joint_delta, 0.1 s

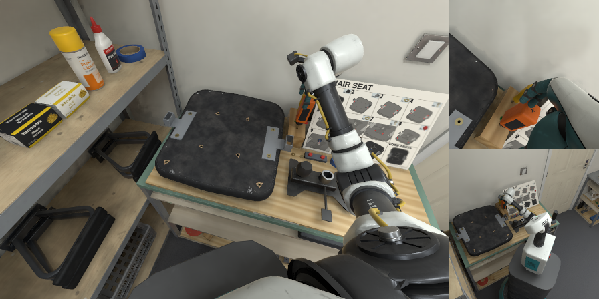R joints 30 43 104 24 -100 34, 497 -483 275, 0 0 -100, 84 -55 0, 71, tips 15 4 124, 24 88 126, 6 91 125, -10 40 66, -21 39 59. Torso joints 381. Base. Head -20 50. Camera 72 -31 677, 59 -22 -78, -34 -94 0

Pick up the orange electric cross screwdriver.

R534505416493544467495t500505500i500499500m500498500r500500500l500500500 B500500500
